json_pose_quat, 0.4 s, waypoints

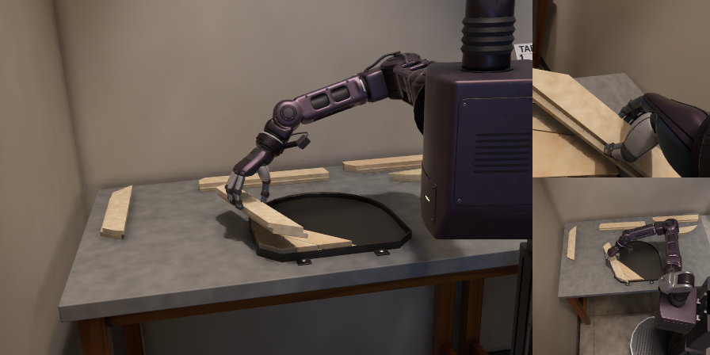R 429 -342 85, 3 12 -99, 82 57 9, 43, tips 13 12 105, 18 68 105, 3 68 105, -10 68 102, -23 71 92. Base. Camera 253 804 527, 12 -94 -32, -99 -11 -5
{"arm": {"position": [0.429, -0.342, 0.085], "rotation": [0.015, -0.459, -0.886, -0.059], "gripper": 0.043, "thumb": [0.013, 0.012, 0.105], "index": [0.018, 0.068, 0.105], "middle": [0.003, 0.068, 0.105], "ring": [-0.010, 0.068, 0.102], "little": [-0.023, 0.071, 0.092]}, "base": [0.000, 0.000, 0.000]}

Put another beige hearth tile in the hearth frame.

{"arm": {"position": [0.319, -0.358, 0.082], "rotation": [0.002, -0.279, -0.956, -0.093], "gripper": 0.029, "thumb": [0.015, 0.049, 0.092], "index": [0.017, 0.047, 0.101], "middle": [0.003, 0.055, 0.102], "ring": [-0.010, 0.063, 0.101]}}
